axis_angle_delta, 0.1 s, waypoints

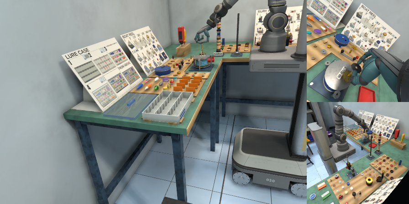R 458 36 953, 0 21 -98, 100 0 0, 14, tips 14 20 90, 15 56 93, 5 38 53. Base. Camera 167 1428 1223, 40 -82 -42, -91 -39 -11

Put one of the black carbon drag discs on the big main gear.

position: 0.0 -0.3 -0.2; rotation: 0.47 -0.60 -0.65 0.3; gripper: 0.1; thumb: 0.0 0.3 -0.1; index: 0.1 -0.7 -0.3; middle: 0.0 0.0 0.0
base: 0.1 -0.1 -0.1
